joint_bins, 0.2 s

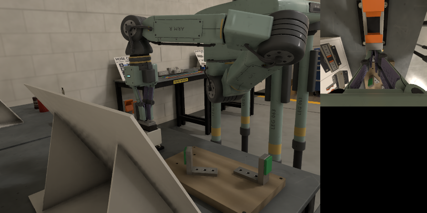R joints -64 114 65 123 57 96 24, 568 -34 130, 0 0 -100, -100 -1 0, 5. Torso joints 592. Base. Camera 934 523 315, -59 -77 -24, -78 62 -7

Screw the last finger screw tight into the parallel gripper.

130 125 127 128 130 131 140 0 128 128 128 128
